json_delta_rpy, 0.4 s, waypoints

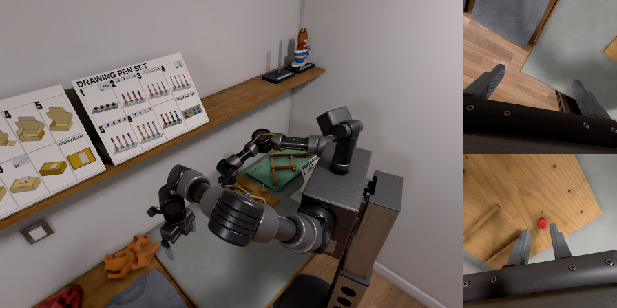R 550 -23 81, -1 0 -100, -73 69 1, 32. L 447 449 430, 0 0 -100, 0 -100 0, 110. Base. Camera 7 826 1201, 42 -69 -59, -87 -49 -4

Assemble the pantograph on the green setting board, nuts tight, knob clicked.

{"right": {"position": {"x": 2.2, "y": 8.1, "z": -17.5}, "rotation": {"roll": 0.1, "pitch": -0.2, "yaw": 0.0}}, "left": {"position": {"x": -0.4, "y": -0.7, "z": -0.2}}, "base": {"forward": -0.4, "left": 0.0, "turn_left": 0.0}}
